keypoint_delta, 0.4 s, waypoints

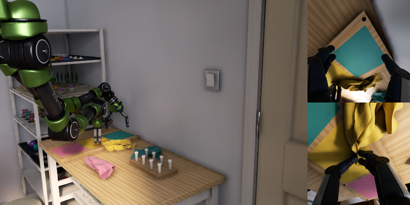R -330 565 1623, -5 100 2, 17 3 -98, 0, tips 0 -11 146, 12 6 147, -12 5 148. L -241 531 1808, 1 100 0, 100 -1 -2, 112, tips 0 65 145, 12 -64 147, -12 -64 147. Base. Camera 1383, -1 21 98, 100 3 0

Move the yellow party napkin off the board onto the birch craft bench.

R517473483503500501503500501t500534477i500472484m500471482 L500500499495500503504500499t500499500i500501500m500500500 B500500500
